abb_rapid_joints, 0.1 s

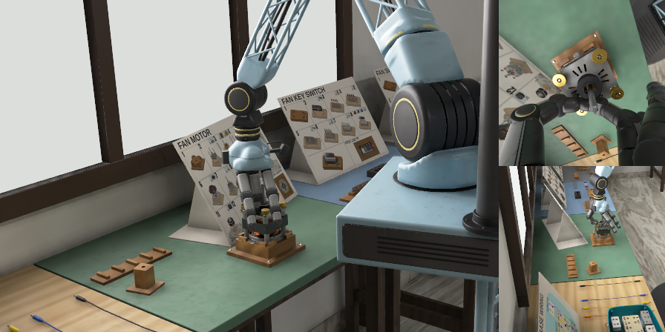R joints 48 39 25 119 -33 28 -129, 557 -255 916, 1 1 -100, -66 76 0, 0, tips 0 -13 154, 30 115 165, 0 3 155, -30 115 165. Torso joints 580. Base. Camera -185 1257 1524, 42 -86 -29, -90 -42 -6
MoveAbsJ [47.5,39.1,24.6,119.5,-32.6,27.9,-129.5], vmax, fine, tool0;
g_MoveTo 0.0;
Set_thumb [0.0,-12.9,154.0];
Set_index [30.3,115.1,164.6];
Set_middle [0.0,3.4,155.1];
Set_ring [-30.3,115.1,164.6];
Set_torso [579.6];
Set_base [0.0,0.0,0.0];

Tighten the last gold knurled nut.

MoveAbsJ [45.4,39.2,24.0,118.9,-32.9,28.3,-127.9], vmax, fine, tool0;
g_MoveTo 0.4;
Set_thumb [0.0,-13.5,155.1];
Set_index [30.3,116.3,163.5];
Set_middle [0.0,5.2,155.1];
Set_ring [-30.3,116.6,164.2];
